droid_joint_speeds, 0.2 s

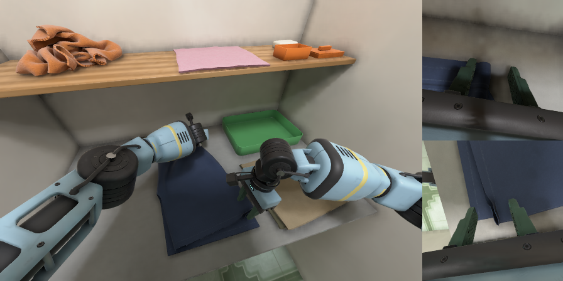R joints 91 41 -74 121 -101 88 -32, 398 -121 864, -6 19 -98, 95 31 0, 49. L joints 105 -6 -112 32 -127 42 73, 780 45 825, 74 6 -67, 9 -100 0, 50. Torso joints 410. Base. Head -3 42. Camera 196 -4 1322, 74 -4 -67, -5 -100 0

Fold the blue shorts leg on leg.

[-0.04, 0.04, -0.04, -0.05, -0.05, -0.02, -0.13, 0.61, -0.03, -0.09, 0.03, -0.16, 0.04, -0.02, -0.09, 0.55, 0.000, 0.000, 0.000, 0.00, 0.00, 0.00]
